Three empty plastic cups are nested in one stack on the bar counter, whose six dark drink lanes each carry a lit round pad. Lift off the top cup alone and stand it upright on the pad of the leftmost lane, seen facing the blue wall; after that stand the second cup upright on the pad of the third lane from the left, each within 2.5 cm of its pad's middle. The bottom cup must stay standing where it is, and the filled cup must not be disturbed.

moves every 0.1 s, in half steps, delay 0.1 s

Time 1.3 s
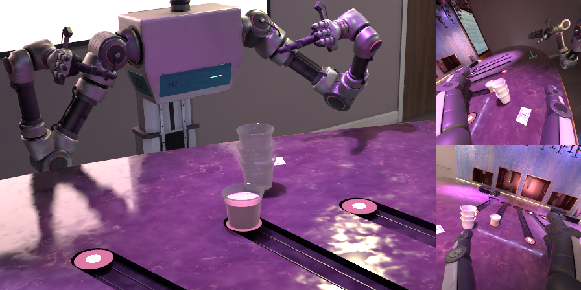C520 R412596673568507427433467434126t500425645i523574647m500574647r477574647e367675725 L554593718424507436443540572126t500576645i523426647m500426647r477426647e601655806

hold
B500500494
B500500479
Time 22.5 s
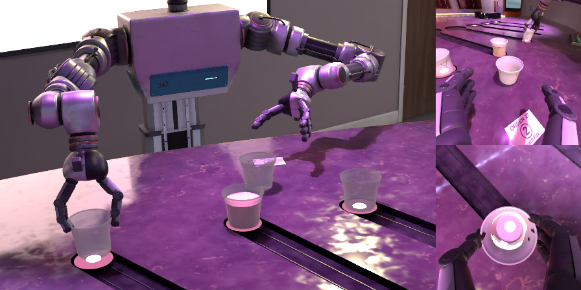C520 R426651563504592461401500490081t500450644i523543647m500548647r477544647e402603666 L535642677454534418413500549121t500570645i523432646m500432647r477432647e617626787

hold
hold
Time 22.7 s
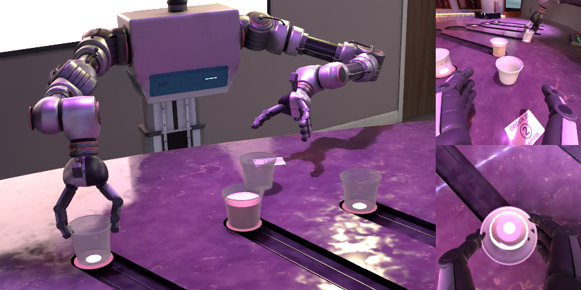C520 R426654563504592461400500490080t500450644i523543647m500548647r477543647e403604666 L535642677454534418413500549121t500570645i523432646m500432647r477432647e617626787

hold
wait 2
Rt500503500i500498500m500499500r500498500
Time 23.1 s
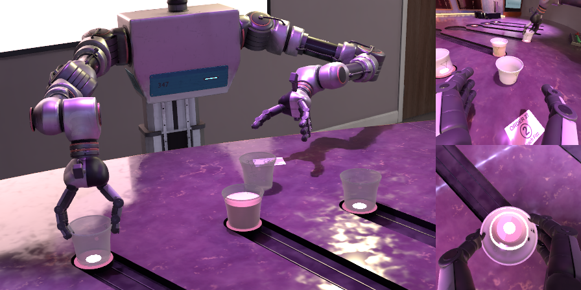C520 R426654563504592461400500490082t500449644i523543647m500548647r477544647e403604666 L535642677454534418413500549121t500570645i523432646m500432647r477432647e617626787

R500500500t500499500i500500501m500499500r500499500
R500498500i500501500m500501500r500501500
Rt500498500i500502500m500502500r500502500
R500498502t500498500i500502499m500503500r500503500
R500496502t500497500i500503500m500503500r500503500
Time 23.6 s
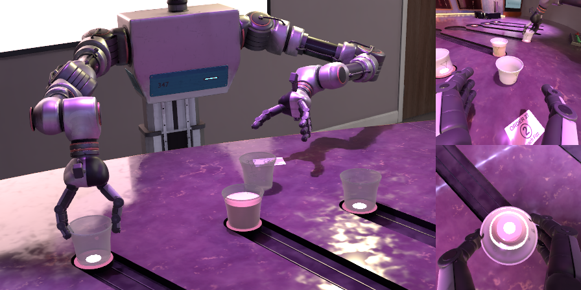C520 R426654563504592461400500490083t500448644i523544647m500549647r477545647e403604666 L535642677454534418413500549121t500570645i523432646m500432647r477432647e617626787

Rt500492500i500511500m500508500r500511500
R500494500t500487500i500516500m500513500r500515500
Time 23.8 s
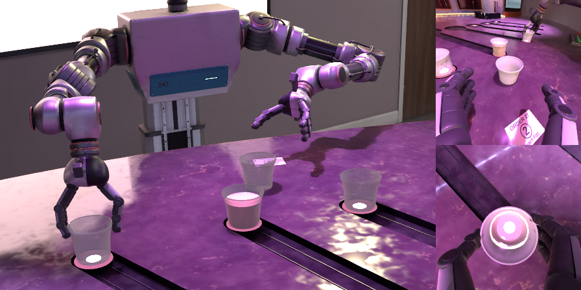C520 R426653563504592461400500490087t500446644i523546647m500552647r477547647e402604666 L535642677454534418413500549121t500570645i523432646m500432647r477432647e617626787

R500486502t500486501i500519500m500514500r500518500
R499474506t500485501m500512501r500513500
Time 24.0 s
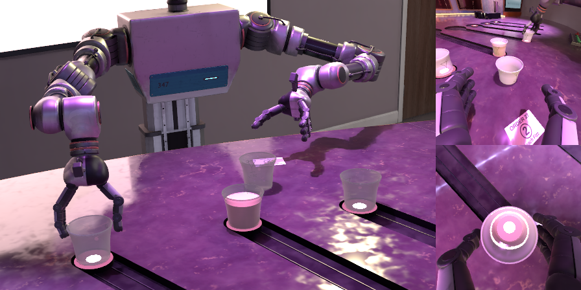C520 R426653563504592461400500490103t500439645i523557647m500560647r477558647e401604666 L535642677454534418413500549121t500570645i523432646m500432647r477432647e617626787

R499454510t500491501i500512500m500510500r500512500
R500436512t500493499i500507499
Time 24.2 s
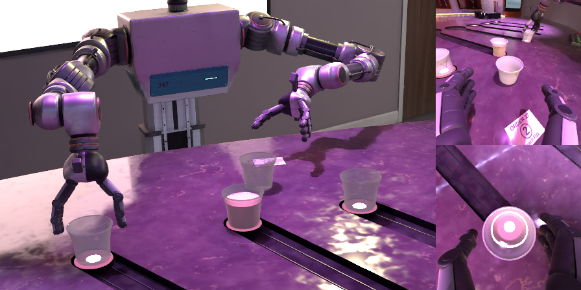C520 R426649564504592461400500490120t500430646i523566647m500568647r477567647e399604666 L535642677454534418413500549121t500570645i523432646m500432647r477432647e617626787

R498420518t500497499
R497412524
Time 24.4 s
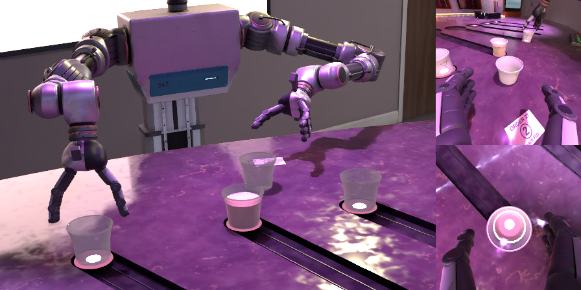C520 R426641565504592461400500490126t500428645i523571647m500572647r477572647e397601666 L535642677454534418413500549121t500570645i523432646m500432647r477432647e617626787

R497418526e484480502 Le500500500
R497434524
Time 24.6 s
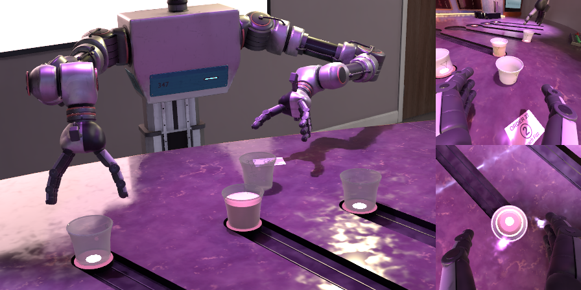C520 R425631568504592460400500490126t500427645i523572646m500572647r477573647e394599667 L535642677454534418413500549121t500570645i523432646m500432647r477432647e617626787

R500456516
R499472510
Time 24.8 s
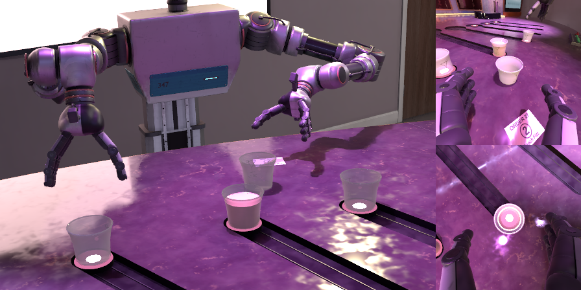C520 R425626570504592461400500490126t500426645i523572646m500572647r477572647e394598667 L535642677454534418413500549121t500570645i523432646m500432647r477432647e617626787

R499488504
hold
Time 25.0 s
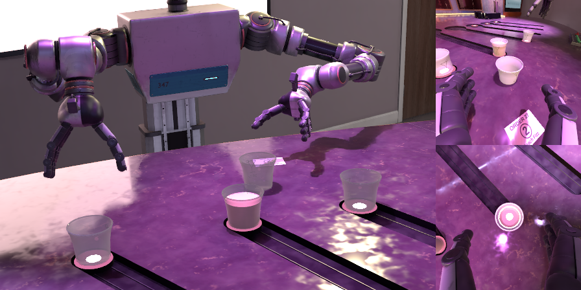C520 R425622571504592461400500490126t500426645i523572646m500572647r477572647e393597667 L535642677454534418413500549121t500570645i523432646m500432647r477432647e617626787

R500500500
hold
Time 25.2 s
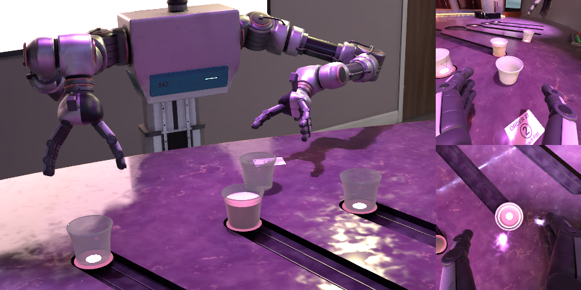C520 R425623571504592461400500490126t500426645i523572646m500572647r477572647e393597667 L535642677454534418413500549121t500570645i523432646m500432647r477432647e617626787

hold
hold
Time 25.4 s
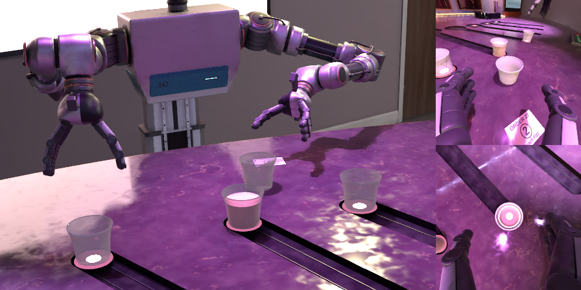C520 R425622571504592461400500490126t500426645i523572646m500572647r477572647e393597667 L535642677454534418413500549121t500570645i523432646m500432647r477432647e617626787

hold
hold
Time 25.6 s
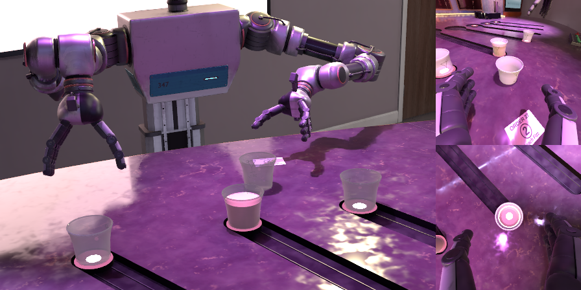C520 R425622571504592461400500490126t500426645i523572646m500572647r477572647e393597667 L535642677454534418413500549121t500570645i523432646m500432647r477432647e617626787

hold
hold
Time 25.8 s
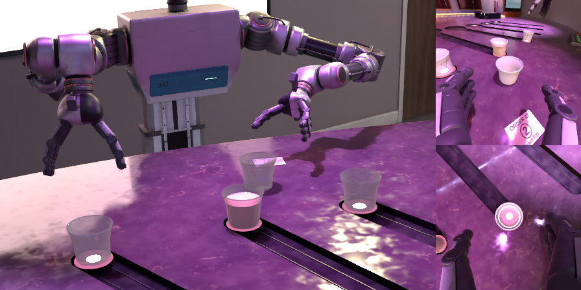C520 R425622571504592461400500490126t500426645i523572646m500572647r477572647e393597667 L535642677454534418413500549121t500570645i523432646m500432647r477432647e617626787

done
